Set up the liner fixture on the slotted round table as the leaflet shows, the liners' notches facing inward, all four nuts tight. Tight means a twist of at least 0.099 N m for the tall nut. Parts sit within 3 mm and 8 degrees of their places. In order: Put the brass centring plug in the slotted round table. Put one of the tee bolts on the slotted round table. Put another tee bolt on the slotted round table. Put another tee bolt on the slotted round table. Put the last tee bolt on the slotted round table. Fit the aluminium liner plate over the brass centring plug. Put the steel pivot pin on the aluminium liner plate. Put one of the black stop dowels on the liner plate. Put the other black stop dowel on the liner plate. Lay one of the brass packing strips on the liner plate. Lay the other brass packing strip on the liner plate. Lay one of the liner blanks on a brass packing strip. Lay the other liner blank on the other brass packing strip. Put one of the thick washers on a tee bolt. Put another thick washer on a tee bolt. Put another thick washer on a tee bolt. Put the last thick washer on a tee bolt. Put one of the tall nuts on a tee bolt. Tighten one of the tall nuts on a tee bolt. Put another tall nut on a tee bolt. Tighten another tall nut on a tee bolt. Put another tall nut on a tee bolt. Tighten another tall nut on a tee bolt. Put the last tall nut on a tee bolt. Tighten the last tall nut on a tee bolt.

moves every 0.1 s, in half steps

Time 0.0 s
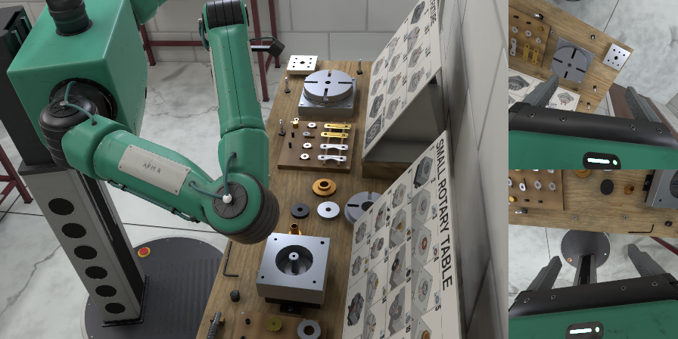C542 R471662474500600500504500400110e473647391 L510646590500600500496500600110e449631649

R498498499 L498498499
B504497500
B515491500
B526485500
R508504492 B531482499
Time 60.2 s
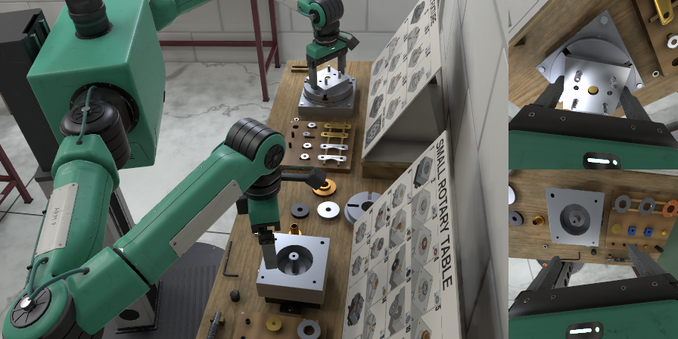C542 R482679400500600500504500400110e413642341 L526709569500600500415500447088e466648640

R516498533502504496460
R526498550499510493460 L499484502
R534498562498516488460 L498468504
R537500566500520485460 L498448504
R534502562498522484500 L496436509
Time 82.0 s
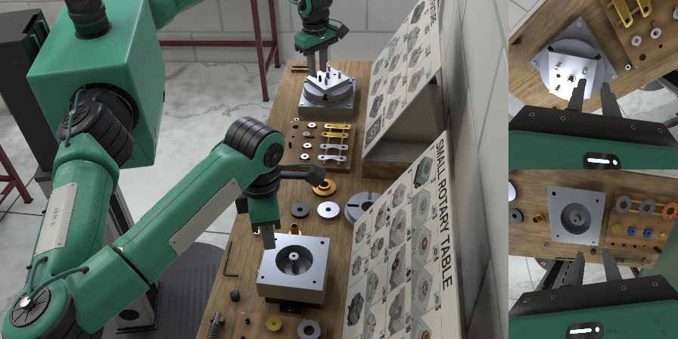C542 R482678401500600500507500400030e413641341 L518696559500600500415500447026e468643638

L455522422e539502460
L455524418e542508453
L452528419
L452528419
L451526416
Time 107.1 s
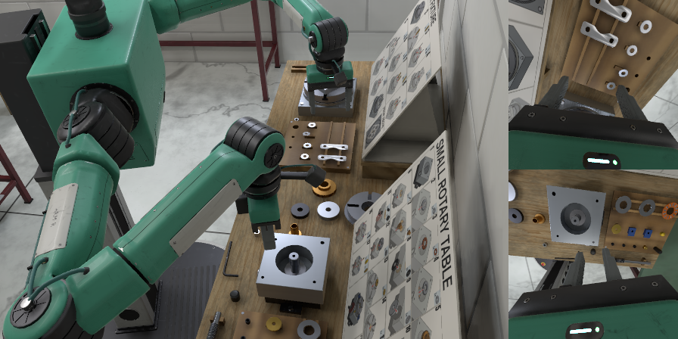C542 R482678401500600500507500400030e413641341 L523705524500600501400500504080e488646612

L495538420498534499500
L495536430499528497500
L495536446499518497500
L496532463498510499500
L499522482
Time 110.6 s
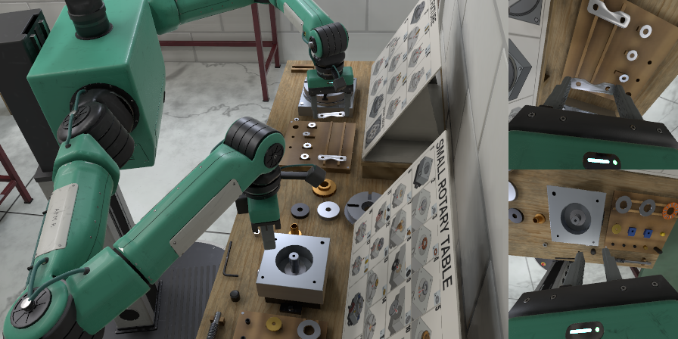C542 R482678401500600500507500400030e413641341 L524706524501600500400501504071e488648611

L500458598500464500500e461472575
Re502498501 L502462597499464502500
L503466599499464502500
L501474600500466500500
L495482602502466501500
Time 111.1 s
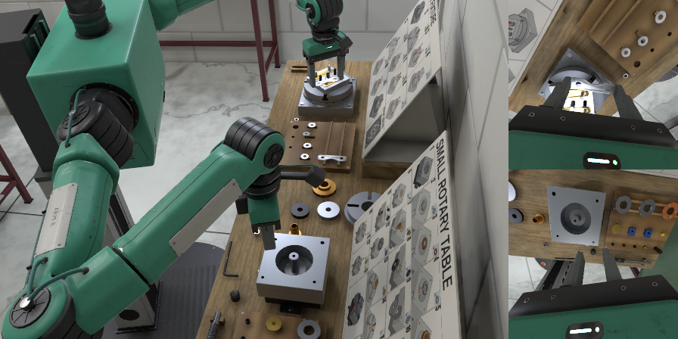C542 R482678401500600500507500400030e413641341 L524697551500600499404500471071e475642631

L493488597502466501500
L493496593500466500500
L497506579500474500500
L501514564500484500500
L502520536
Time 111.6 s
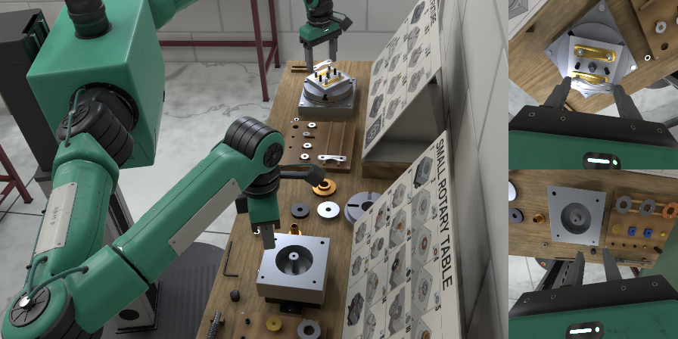C542 R482678401500600500507500400030e413641341 L523698574500600499415500447071e462643644

L501518513
L499510502
hold
L496498500500500500500
L497498501
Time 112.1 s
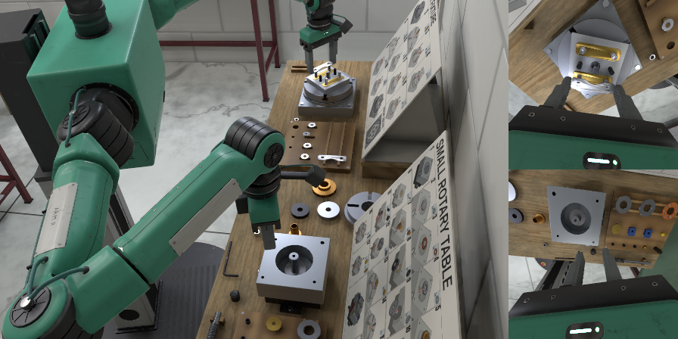C542 R482678401500600500507500400030e413641341 L523700575500600500415500447071e461644644

hold
L500500500
L500502500
L500504500
L497506501
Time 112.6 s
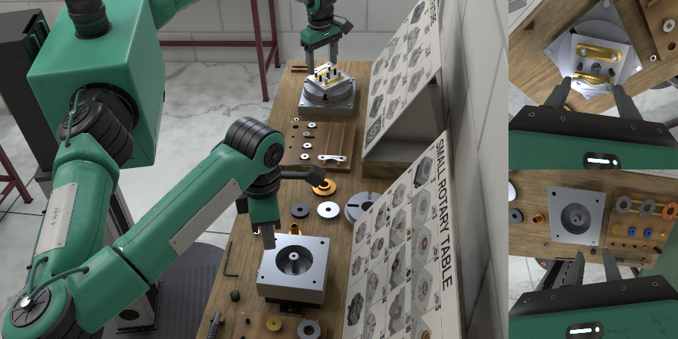C542 R482678401500600500507500400030e413641341 L523701574500600500415500447071e461644644

L497508501
L498510499
L498510499
L497508501
L497506501
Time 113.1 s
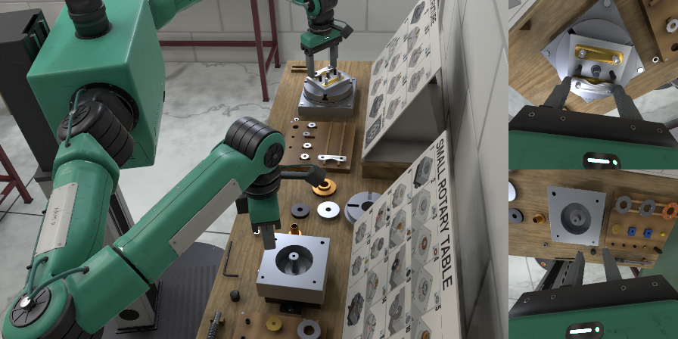C542 R482678401500600500507500400030e413641341 L523703574500600500415500447071e461645644

L497506501
L497506501
L498506499
hold
L497500501
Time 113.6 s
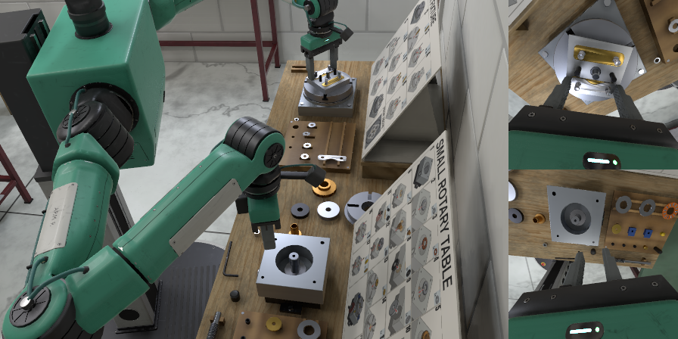C542 R482678401500600500507500400030e413641341 L523705574500600500415500447071e461646644

hold
hold
L497500501500500500514
L497500501500500500509
hold
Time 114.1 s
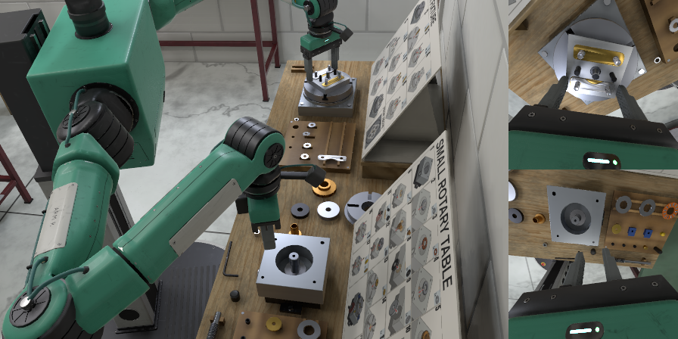C542 R482678401500600500507500400030e413641341 L523705574500600500415500447080e461646644

hold
L498494499
L498480499
L499466497
L498456490500496500500
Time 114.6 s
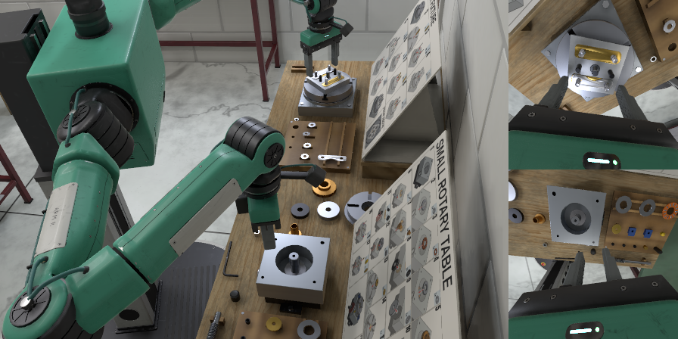C542 R482678401500600500507500400030e413641341 L523702574500600500415500447080e461645644

L495456476500488500500
L496470453500468500500
L498484429500446500500e544490458
L499496417500432500500e552494448
L499502417500426500500e548498449
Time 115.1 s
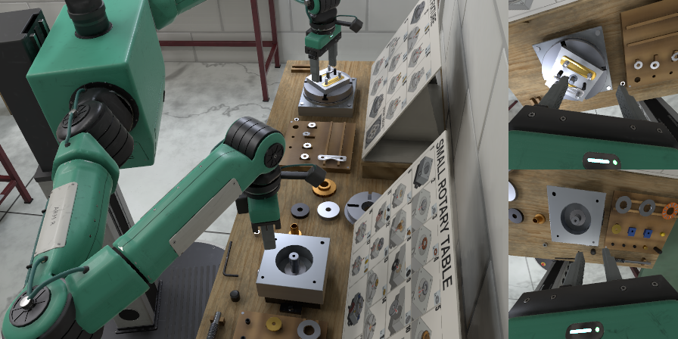C542 R482678401500600500507500400030e413641341 L523695557500600500445500416080e470642636

L496506422500424500500
L495508426500426500500
L495512426498426499500
L495518426498424499500
L493522425500424500500
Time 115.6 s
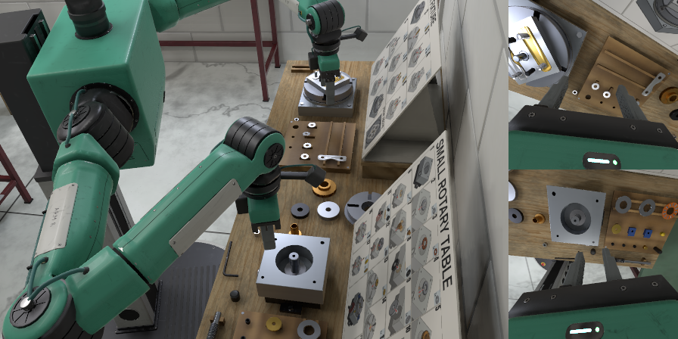C542 R482678401500600500507500400030e413641341 L523699537500600500512500401080e482644622

L491522424500426500500
L492524423500424500500
L494524421500424500500e534508432
L494524421500424500500e531512428
L491522424501426498500e526514435
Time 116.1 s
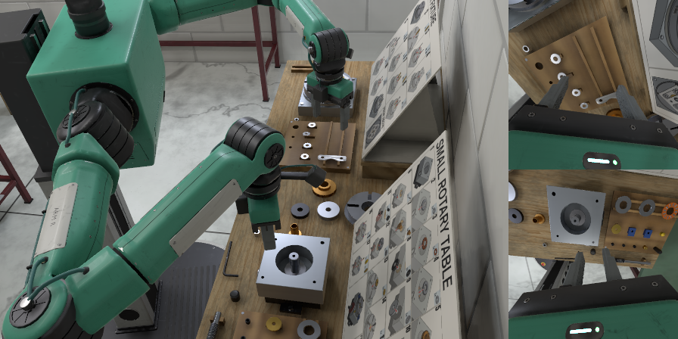C542 R482678400500600500507500400030e413641341 L522706515499600500574501432080e491647605

L493524430499426497500
L496526433498428499500
L496526438500444500500
L493530449500464500500
L494528469498480499500
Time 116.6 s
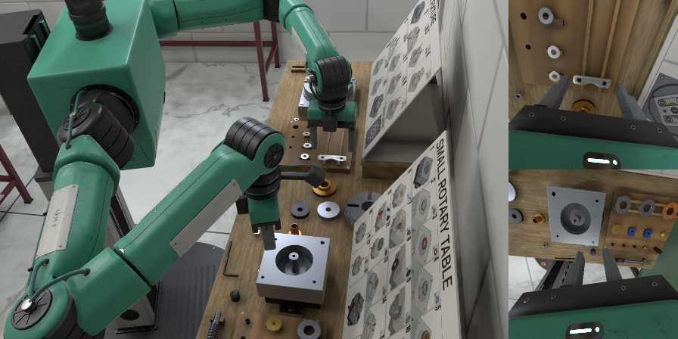C542 R482678400500600500507500400030e413642341 L522713499500600501597500475080e496652589

L495522487
L498512499
L499502502
hold
hold
L497506503
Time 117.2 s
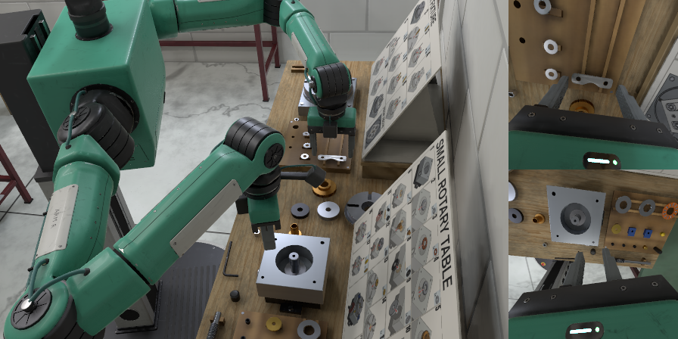C542 R482678400500600500507500400030e413642341 L521716497500600500597500478080e496654587

L494516504
L494518504
L497514503
hold
hold
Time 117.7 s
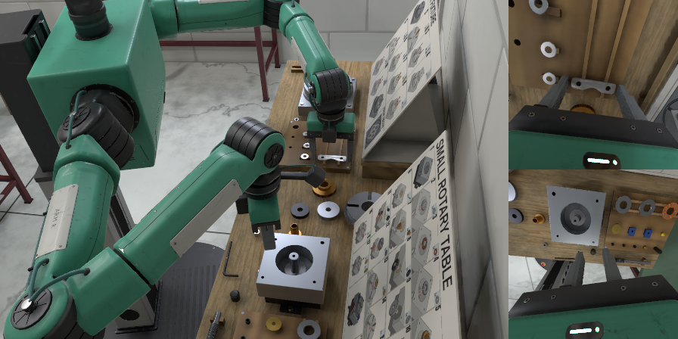C542 R482678401500600500507500400030e413642341 L521720498500600500597500478080e496656588

L499498502500500500460
L498498504500500500460
L497498503500500500460
L497498501500500500490
L497498501500500500490
L499498502500500500490
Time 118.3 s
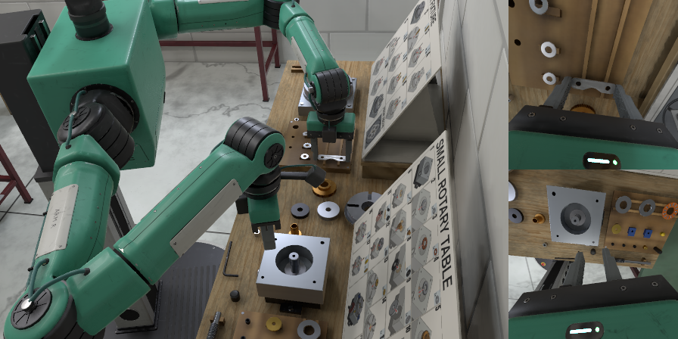C542 R482678401500600500507500400030e413642341 L521720498500600500597500478071e496656587

hold
hold
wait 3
L498484506
L499468513500506500500
L504456532500526500500
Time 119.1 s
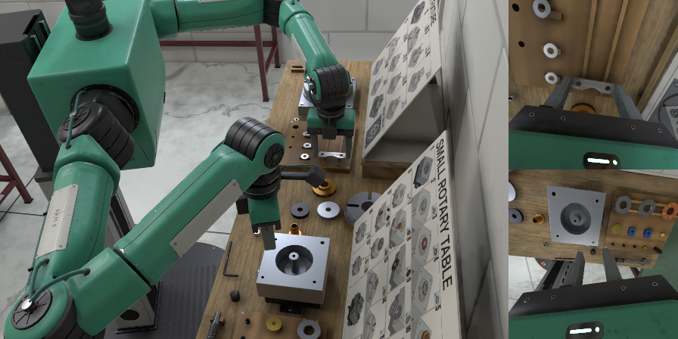C542 R482678400500600500507500400030e413642341 L521717499500600500597500476071e496654589

L506454553500546500500
L507458566500562500500
L503466569500572500500
L507470570500576500500
L508470569500576500500
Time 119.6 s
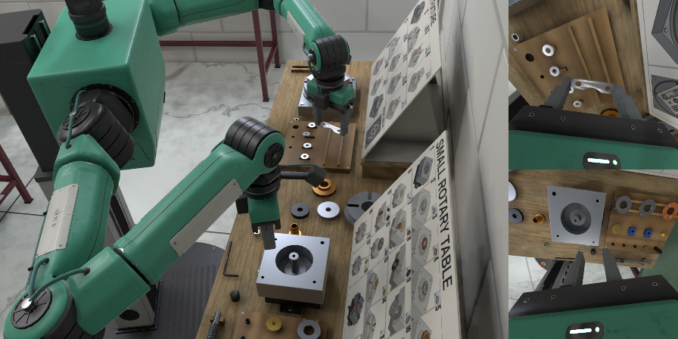C542 R482678401500600500507500400030e413642341 L523707515500600500569500427071e492648603

L510472569500576500500
L508476567500576500500e478478551
Re502494501 L508480569500576500500
L508480569500576500500
L510478569500576500500
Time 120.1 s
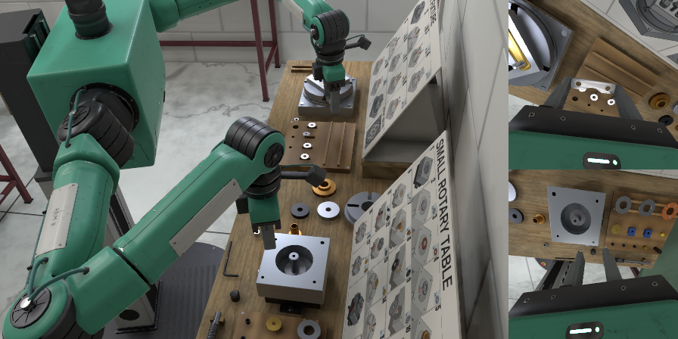C542 R482678401500600500507500400030e413641341 L525701533500600500505500400071e485642617

L509480571500576500500
L511478572500576500500
L511478572500576500500
L510482574500576500500
L507490575500574500500
